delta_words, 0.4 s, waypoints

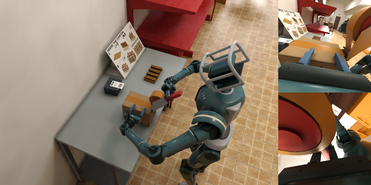R 178 1240 953, -7 -38 -92, 71 63 -32, 22. L -15 1392 989, 42 14 90, 91 0 -42, 66. Base. Camera 2432, -1 78 63, 100 1 0

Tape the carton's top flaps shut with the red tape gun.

R right 21 down 21 near 10 tipaway 4 tipleft 9 close 22 L down 6 tipnear 1 B500500500
